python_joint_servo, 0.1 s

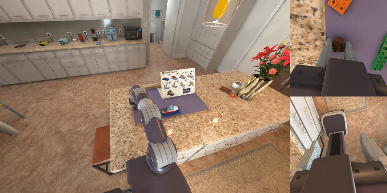R joints -15 1 6 125 0 48 15, 329 -114 1221, 0 0 -100, 0 -100 0, 94. L joints 95 66 17 49 0 48 -12, 11 720 956, 0 0 -100, 99 -12 0, 30. Torso joints 864. Base. Head 76 45. Camera -40 82 1743, 17 69 -71, 97 -24 0
right.servo_j([-0.263, 0.011, 0.110, 2.185, 0.001, 0.836, 0.262])
right.gripper.move(0.094)
left.servo_j([1.662, 1.153, 0.297, 0.856, -0.001, 0.832, -0.211])
left.gripper.move(0.030)
torso.move(0.864)
base.move(0.000, 0.000, 0.000)
head.move(1.327, 0.781)

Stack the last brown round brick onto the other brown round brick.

right.servo_j([-0.261, 0.011, 0.110, 2.186, 0.001, 0.835, 0.260])
left.servo_j([1.661, 1.112, 0.303, 0.884, -0.002, 0.840, -0.209])
left.gripper.move(0.020)
